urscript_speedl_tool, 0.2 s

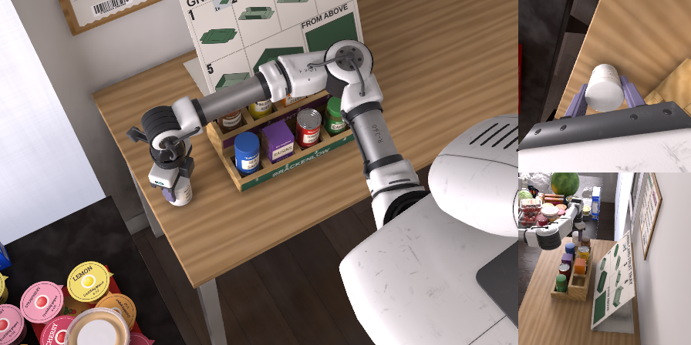R -176 1189 619, 0 100 0, 32 0 95, 55. Base. Camera 2067, 0 88 48, 100 0 0

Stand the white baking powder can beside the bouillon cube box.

speedl(in_tool([-0.007, 0.003, -0.098, 0.00, 0.00, 0.00]), a=5)
rq_move(138)
set_base([0.000, 0.000, 0.00])
